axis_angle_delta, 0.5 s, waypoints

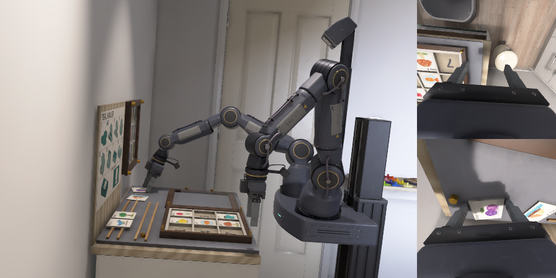R 723 -282 869, 34 10 -93, -26 97 1, 86. L 331 381 959, 1 -1 -100, -1 100 -1, 81. Base. Camera 521 1636 1332, -3 -99 -11, -100 2 8

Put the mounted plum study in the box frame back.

right position: 0.0 0.0 -0.2; gripper: 7.2
left position: 0.0 0.0 0.0
base: 0.0 0.0 0.0
